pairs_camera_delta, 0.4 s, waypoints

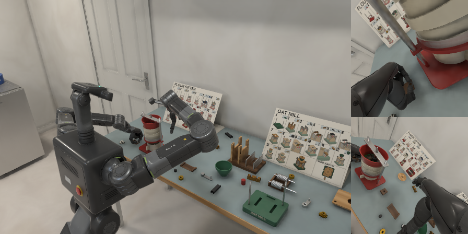R 4 47 1484, 4 89 45, 34 -44 83, 96, tips 13 -27 114, 21 122 114, 4 122 115, -13 123 111, -29 119 91. L -249 167 1867, 6 89 45, -65 38 -66, 3, tips 18 -34 107, 18 -59 108, 6 -44 67, -10 -40 60, -21 -40 54. Base. Camera 991, -6 -89 -46

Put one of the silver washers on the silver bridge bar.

R: position x=+0 y=+0 z=+0 thumb thumb_x=+2 thumb_y=-1 thumb_z=-1 index index_x=+0 index_y=+0 index_z=-1 middle middle_x=+0 middle_y=+0 middle_z=+0 ring ring_x=+0 ring_y=+0 ring_z=+0 little little_x=+0 little_y=+0 little_z=+0 | L: position x=+0 y=-9 z=-4 grip=-3 thumb thumb_x=+1 thumb_y=-5 thumb_z=-2 index index_x=+1 index_y=+4 index_z=-2 middle middle_x=+0 middle_y=+0 middle_z=-2 ring ring_x=+0 ring_y=-1 ring_z=-2 little little_x=+0 little_y=-1 little_z=-2 | base forward=+0 left=+0 turn_left=+0.0
